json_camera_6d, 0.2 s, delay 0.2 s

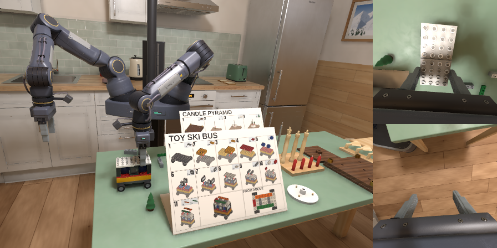R -541 40 871, -6 94 34, 28 35 -89, 78. L -172 132 854, -6 94 34, -28 -34 90, 63. Base. Camera 1298, 6 -94 -34
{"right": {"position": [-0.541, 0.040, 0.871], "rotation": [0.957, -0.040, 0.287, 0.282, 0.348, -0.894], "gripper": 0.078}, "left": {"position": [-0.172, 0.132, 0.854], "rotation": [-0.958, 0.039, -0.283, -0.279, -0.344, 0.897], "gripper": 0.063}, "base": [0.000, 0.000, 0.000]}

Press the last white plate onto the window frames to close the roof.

{"right": {"position": [-0.541, 0.041, 0.870], "rotation": [0.957, -0.041, 0.288, 0.284, 0.348, -0.893], "gripper": 0.078}, "left": {"position": [-0.172, 0.146, 0.859], "rotation": [-0.958, 0.039, -0.283, -0.279, -0.347, 0.896], "gripper": 0.053}, "base": [0.000, 0.000, -0.001]}
